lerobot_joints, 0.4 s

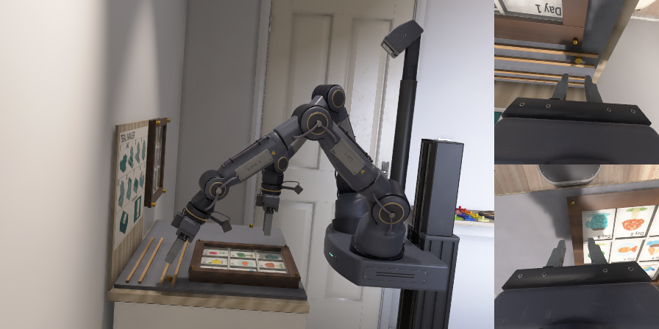R joints -53 44 -21 103 -4 45 38, 390 31 939, 3 0 -100, -2 100 0, 42. L joints -3 48 -24 76 9 28 -20, 661 319 919, 45 0 -89, -1 100 -1, 30. Torso joints 536. Base. Camera 521 1636 1332, -3 -99 -11, -100 2 8
{"right_j1.pos": -52.7, "right_j2.pos": 44.3, "right_j3.pos": -20.6, "right_j4.pos": 103.5, "right_j5.pos": -4.2, "right_j6.pos": 45.0, "right_j7.pos": 38.3, "right_grip.pos": 38, "left_j1.pos": -2.8, "left_j2.pos": 48.1, "left_j3.pos": -24.0, "left_j4.pos": 75.7, "left_j5.pos": 8.8, "left_j6.pos": 28.4, "left_j7.pos": -19.6, "left_grip.pos": 27, "t1.pos": 536.1, "forward.pos": 0.0, "left.pos": 0.0, "turn_left.pos": 0.0}

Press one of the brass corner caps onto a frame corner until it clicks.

{"right_j1.pos": -52.5, "right_j2.pos": 44.1, "right_j3.pos": -20.7, "right_j4.pos": 103.8, "right_j5.pos": -4.3, "right_j6.pos": 44.8, "right_j7.pos": 38.2, "right_grip.pos": 38, "left_j1.pos": -2.8, "left_j2.pos": 48.1, "left_j3.pos": -23.9, "left_j4.pos": 75.8, "left_j5.pos": 8.8, "left_j6.pos": 28.3, "left_j7.pos": -19.6, "left_grip.pos": 27, "t1.pos": 536.1, "forward.pos": -0.1, "left.pos": 0.0, "turn_left.pos": 0.0}
